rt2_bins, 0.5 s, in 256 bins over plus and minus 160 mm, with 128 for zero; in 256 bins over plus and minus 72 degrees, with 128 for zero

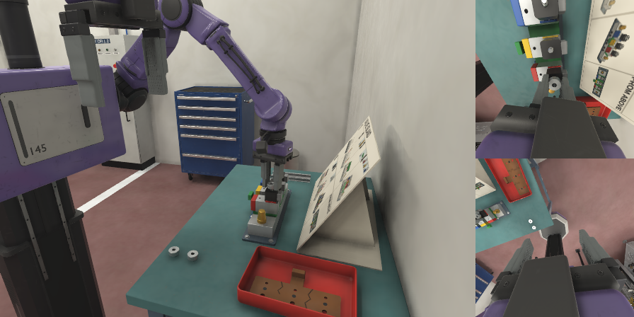R 477 -105 425, 0 0 -100, 0 -100 0, 94. L 518 301 128, 1 1 -100, 99 -11 1, 25. Base. Camera 773 -366 468, -44 82 -35, 88 47 -2

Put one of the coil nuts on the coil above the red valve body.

0 128 128 128 128 128 128 0 128 129 128 128 128 24 204 128 128 128
